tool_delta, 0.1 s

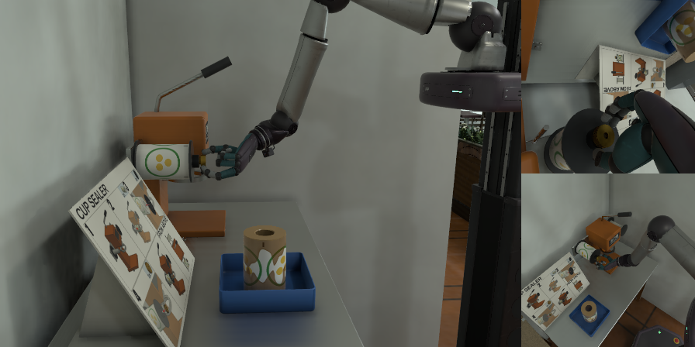R -139 241 1198, -100 -1 -6, 3 71 -70, 40, tips 15 19 124, 24 74 126, 6 74 125, -10 40 66, -22 38 59. Base. Camera 476, 0 22 97, 100 0 0

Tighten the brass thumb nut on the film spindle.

R499499499499501466501t499499500i500500500m500501500r500500500l500501501 B500500500
